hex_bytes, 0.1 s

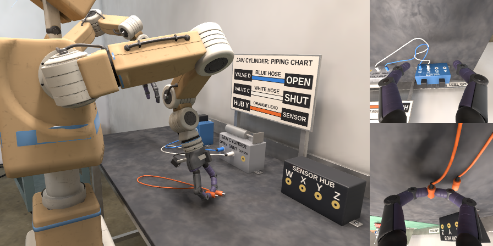R 79 404 713, 34 92 -19, 48 0 88, 9, tips 0 -13 130, 0 13 130. L -141 196 1199, 18 98 10, -48 0 88, 92, tips 0 54 146, 0 -54 147. Base. Camera 426, 0 25 97, 100 -1 0

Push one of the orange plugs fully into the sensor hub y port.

7EE7F77DE800800800FFF800800800800800800800800800800800800446800800800800800800800800800
